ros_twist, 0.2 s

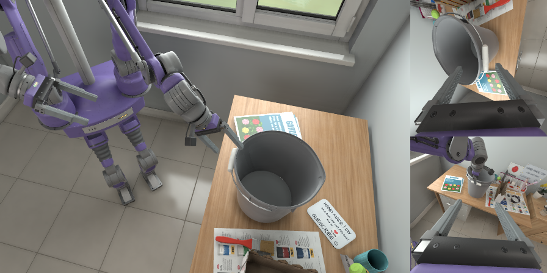R 349 -47 1233, 51 72 -48, 85 -50 14, 80. L 553 270 1059, 40 41 -82, -58 -58 -57, 80. Camera 909 -32 1817, -47 29 -83, 52 86 1

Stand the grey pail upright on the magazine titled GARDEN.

right_twist: {linear: {x: 0.000, y: 0.000, z: 0.000}, angular: {x: 0.00, y: 0.00, z: 0.00}}
right_gripper: {position: 0.080}
left_twist: {linear: {x: 0.044, y: 0.042, z: -0.085}, angular: {x: 0.00, y: 0.00, z: 0.00}}
left_gripper: {position: 0.080}
